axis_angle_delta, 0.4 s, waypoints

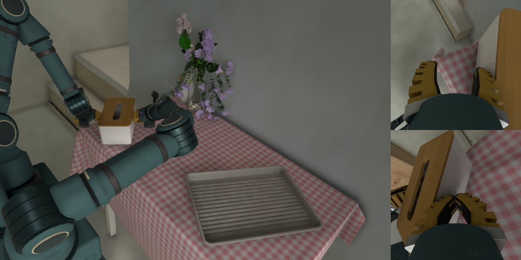R 579 222 87, -12 77 -63, 88 -21 -43, 0. L 419 341 79, 40 50 -76, 81 -58 5, 62. Camera -12 -640 779, 61 55 -57, 72 -69 11

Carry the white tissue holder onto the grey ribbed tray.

right position: -2.5 1.2 0.0; rotation: 0.03 0.02 -1.00 2.9; gripper: 0.0
left position: 0.4 0.4 0.4; rotation: 0.00 -0.13 -0.99 4.3; gripper: 6.9
